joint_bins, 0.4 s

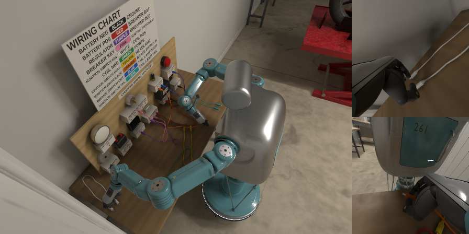R joints 98 21 -110 101 -52 79 116, 302 -96 838, -26 -40 -88, -81 59 -3, 1, tips 18 35 106, 18 58 108, 7 44 64. L joints 112 66 -124 79 -119 75 -76, 514 593 835, -5 0 -100, -14 -99 0, 10, tips 18 -29 106, 18 -65 108, 6 -44 74. Torso joints 229. Base. Camera 15 678 1927, 35 -52 -78, -87 -49 -6

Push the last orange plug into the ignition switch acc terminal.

150 98 138 118 134 162 115 0 128 128 128 128 128 128 128 129 128 126 127 128 127 128 127 129 27 128 128 128 128 128 128 128 128 128 130 128 128 128
